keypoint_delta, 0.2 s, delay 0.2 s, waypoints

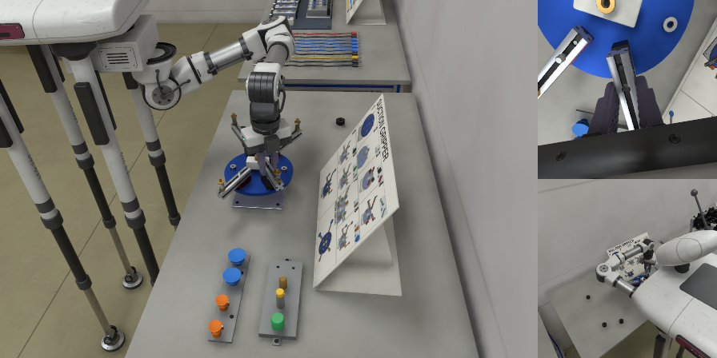R -37 675 864, 0 100 0, 93 0 38, 20. Base. Camera 820, -3 63 77, 100 5 0

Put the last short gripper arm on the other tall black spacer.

R500502500519500507483500493 B500500500
